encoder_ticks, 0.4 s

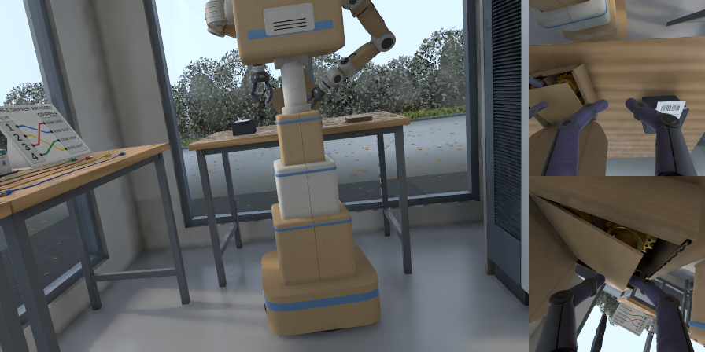R joints 41 42 -99 108 -3 -18 -77, 297 -61 911, 29 71 -64, -91 0 -41, 35, tips 0 -26 146, 0 26 147. L joints 94 10 -118 122 -66 -21 101, 298 130 990, 17 -3 -98, 14 99 0, 25, tips 0 21 146, 0 -21 146. Torso joints 661. Base. Camera -1686 169 1004, 98 0 -20, -2 -99 -13
2518,2531,918,3271,2017,1839,1177,35,0,-26,146,0,26,147,3114,2158,709,3432,1292,1812,3198,25,0,21,146,0,-21,146,661,0,0,2048

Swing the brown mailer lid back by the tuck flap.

2547,2530,927,3281,1928,1849,1275,34,0,-26,146,0,25,146,3114,2158,709,3434,1291,1811,3200,26,0,21,146,0,-21,146,661,0,0,2048
